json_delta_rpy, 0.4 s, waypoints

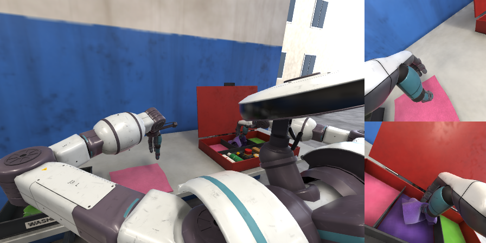R 867 -543 915, 36 0 -93, 93 0 36, 4, tips 19 41 153, 30 64 154, 6 65 155. L 785 115 932, 0 -4 -100, -100 6 0, 65, tips 21 -15 154, 30 -101 155, 6 -100 155. Base. Camera -59 343 1361, 87 -40 -28, -41 -91 2

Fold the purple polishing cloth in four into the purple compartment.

{"right": {"position": {"x": 2.8, "y": -0.6, "z": 12.9}, "rotation": {"roll": 0.0, "pitch": 0.1, "yaw": 0.0}, "grip": 0.00, "thumb": {"thumb_x": 4.0, "thumb_y": 15.7, "thumb_z": -4.4}, "index": {"index_x": -0.6, "index_y": -7.5, "index_z": -3.1}, "middle": {"middle_x": 0.1, "middle_y": -5.7, "middle_z": -2.7}}, "left": {"position": {"x": -0.3, "y": -0.1, "z": 0.1}, "rotation": {"roll": 0.1, "pitch": 0.5, "yaw": 0.0}, "grip": 0.56, "thumb": {"thumb_x": 0.1, "thumb_y": 0.6, "thumb_z": -0.2}, "index": {"index_x": 0.0, "index_y": -0.5, "index_z": 0.0}, "middle": {"middle_x": 0.0, "middle_y": -0.1, "middle_z": 0.0}}, "base": {"forward": -0.1, "left": 0.1, "turn_left": 0.0}}
